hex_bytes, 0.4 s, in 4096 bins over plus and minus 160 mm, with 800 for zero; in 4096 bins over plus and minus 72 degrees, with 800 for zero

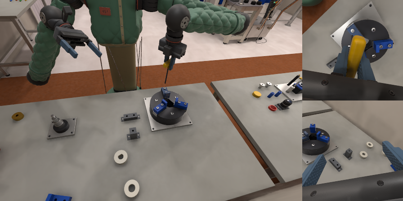R -231 307 489, 72 36 -59, -43 -44 -79, 110. L 108 389 551, 0 100 0, 79 0 -62, 17. Camera 648, 5 76 65, 100 -6 0

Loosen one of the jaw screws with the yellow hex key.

7FE8038078018008000008607FB8C68017FB86CFFF
